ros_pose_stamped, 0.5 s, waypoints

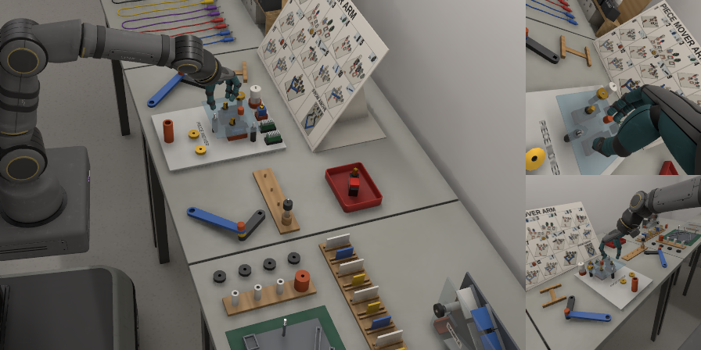R 502 101 107, 1 0 -100, 79 62 1, 38, tips 13 14 105, 18 65 106, 4 64 105. Camera 353 -1159 1134, 14 69 -71, 99 -16 4
pose: {position: {x: 0.5024, y: 0.1006, z: 0.1072}, orientation: {x: 0.438, y: 0.899, z: 0.002, w: 0.004}}
gripper: {position: 0.0377}
thumb: {thumb_x: 0.0129, thumb_y: 0.0140, thumb_z: 0.1046}
index: {index_x: 0.0175, index_y: 0.0646, index_z: 0.1056}
middle: {middle_x: 0.0036, middle_y: 0.0641, middle_z: 0.1053}

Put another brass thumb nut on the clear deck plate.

pose: {position: {x: 0.4570, y: 0.0451, z: 0.0972}, orientation: {x: 0.130, y: 0.991, z: 0.003, w: 0.005}}
gripper: {position: 0.0372}
thumb: {thumb_x: 0.0130, thumb_y: 0.0141, thumb_z: 0.1046}
index: {index_x: 0.0175, index_y: 0.0648, index_z: 0.1056}
middle: {middle_x: 0.0036, middle_y: 0.0642, middle_z: 0.1053}
